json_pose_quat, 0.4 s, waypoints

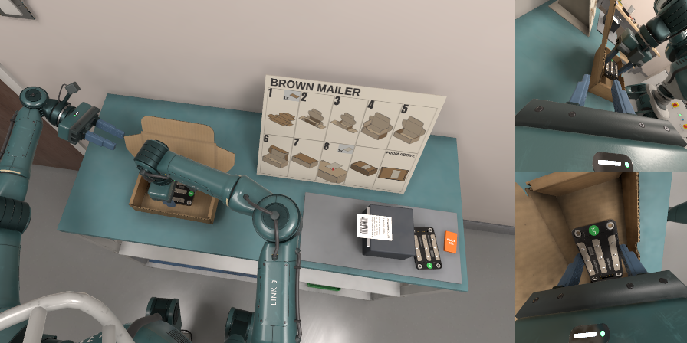R 466 68 59, -1 -1 -100, -100 5 1, 65. L 564 235 124, -21 -92 -33, -90 5 43, 40. Base. Camera 194 -191 938, 38 5 -93, 14 -99 0
{"right": {"position": [0.466, 0.068, 0.059], "rotation": [0.004, 0.691, -0.723, -0.001], "gripper": 0.065}, "left": {"position": [0.564, 0.235, 0.124], "rotation": [0.525, 0.643, -0.500, 0.246], "gripper": 0.040}, "base": [0.000, 0.000, 0.000]}

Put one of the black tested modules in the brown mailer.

{"right": {"position": [0.468, 0.068, 0.020], "rotation": [0.003, 0.691, -0.723, 0.000], "gripper": 0.059}, "left": {"position": [0.563, 0.236, 0.125]}}
